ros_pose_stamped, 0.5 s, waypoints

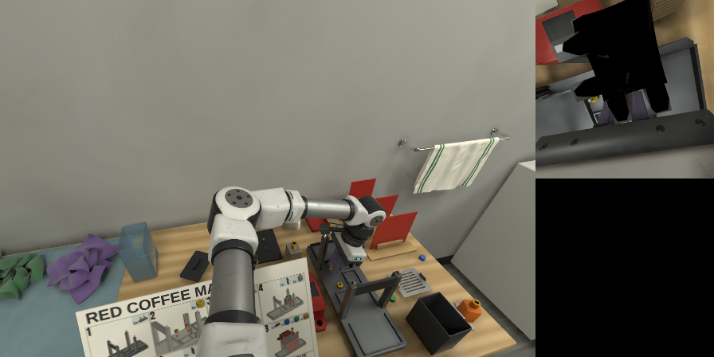R 645 -322 46, 2 26 -96, 100 -9 0, 15. Base. Camera 256 -20 680, 80 -19 -57, -23 -97 0
pose: {position: {x: 0.6448, y: -0.3220, z: 0.0456}, orientation: {x: -0.730, y: -0.670, z: -0.097, w: 0.091}}
gripper: {position: 0.0146}
base: {forward: 0.0000, left: 0.0000, turn_left: 0.000}

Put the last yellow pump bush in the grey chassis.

pose: {position: {x: 0.6467, y: -0.3224, z: 0.0345}, orientation: {x: -0.730, y: -0.670, z: -0.096, w: 0.090}}
gripper: {position: 0.0000}
